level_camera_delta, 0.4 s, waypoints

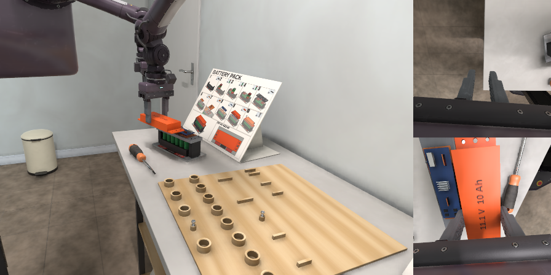R -159 261 908, -1 100 0, -70 0 -72, 57. L -249 218 1172, 0 100 0, 35 0 -94, 23. Base. Camera 389, 2 34 94, 100 -5 0

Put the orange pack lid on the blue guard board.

R520500511500500500490 L500500500500500500500 B500500500
